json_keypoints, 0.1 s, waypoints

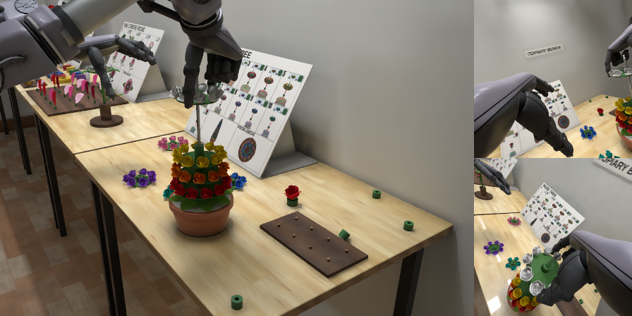R 493 -158 269, -10 13 -99, 87 50 -2, 52, tips 15 1 124, 25 92 126, 5 44 65, -12 42 59, -28 39 53. L 463 115 257, 45 -49 -75, -82 11 -56, 96, tips 15 12 123, 26 -105 124, 5 -106 125, -16 -106 122, -40 -102 103. Base. Camera 123 -820 468, 51 77 -39, 83 -56 0
{"right": {"points": [504.4, -173.7, 387.8, 461.7, -175.7, 270.1, 524.1, -140.0, 268.8], "thumb": [14.8, 1.1, 124.3], "index": [24.6, 92.2, 126.1], "middle": [5.0, 43.9, 65.4], "ring": [-11.7, 42.2, 58.6], "little": [-27.6, 39.5, 52.7]}, "left": {"points": [408.7, 173.7, 346.4, 415.1, 121.1, 224.1, 510.1, 108.5, 289.4], "thumb": [15.1, 12.0, 123.1], "index": [25.9, -105.5, 124.4], "middle": [5.0, -106.2, 125.3], "ring": [-16.1, -106.3, 121.7], "little": [-39.7, -102.1, 103.2]}, "base": [0.0, 0.0, 0.000]}

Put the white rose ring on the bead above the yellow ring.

{"right": {"points": [503.4, -173.9, 387.8, 466.5, -172.5, 269.9, 516.9, -143.7, 268.8], "thumb": [16.1, 5.1, 124.8], "index": [24.7, 86.7, 125.9], "middle": [5.0, 43.8, 65.4], "ring": [-11.7, 42.2, 58.7], "little": [-27.7, 39.2, 52.4]}, "left": {"points": [408.2, 173.8, 346.2, 414.5, 121.3, 223.9, 509.5, 108.6, 289.2], "thumb": [15.0, 11.9, 123.1], "index": [25.9, -105.4, 124.4]}, "base": [0.5, -0.2, 0.000]}
